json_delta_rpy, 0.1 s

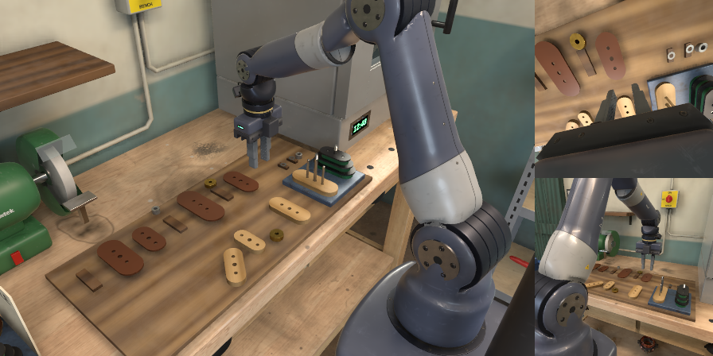R 533 -76 986, 0 -1 -100, 1 -100 1, 30. Base. Camera -35 562 1536, 53 -62 -58, -76 -65 0

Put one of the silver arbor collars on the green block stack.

{"arm": {"position": {"x": 12.0, "y": 19.7, "z": -3.9}}}
